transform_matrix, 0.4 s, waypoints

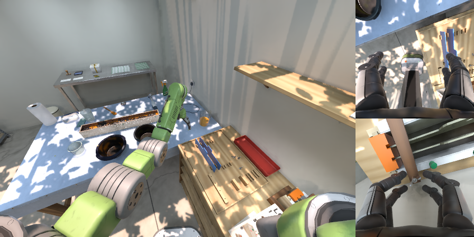R 59 -795 153, 0 1 -100, 100 9 0, 33, tips 19 -24 147, 18 25 147, -18 25 147, -18 -25 147. L 635 -38 293, 0 0 -100, 0 -100 0, 126, tips 18 74 147, 18 -74 147, -18 -74 147, -18 74 147. Base. Camera 116 -9 850, 73 -4 -68, -6 -100 0
right matrix: -0.092 0.996 -0.002 0.059 0.996 0.092 0.006 -0.795 0.006 -0.002 -1.000 0.153; gripper: 0.033; thumb: 0.019 -0.024 0.147; index: 0.018 0.025 0.147; middle: -0.018 0.025 0.147; ring: -0.018 -0.025 0.147
left matrix: 1.000 0.000 -0.002 0.635 0.000 -1.000 0.002 -0.038 -0.002 -0.002 -1.000 0.293; gripper: 0.126; thumb: 0.018 0.074 0.147; index: 0.018 -0.074 0.147; middle: -0.018 -0.074 0.147; ring: -0.018 0.074 0.147
base: 0.000 0.000 0.000

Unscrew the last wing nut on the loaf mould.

right matrix: 0.626 0.780 0.001 0.058 0.780 -0.626 0.008 -0.794 0.007 -0.005 -1.000 0.153; index: 0.018 0.024 0.146; ring: -0.018 -0.024 0.146
left matrix: 1.000 0.000 -0.001 0.636 0.000 -1.000 0.001 -0.039 -0.001 -0.001 -1.000 0.293
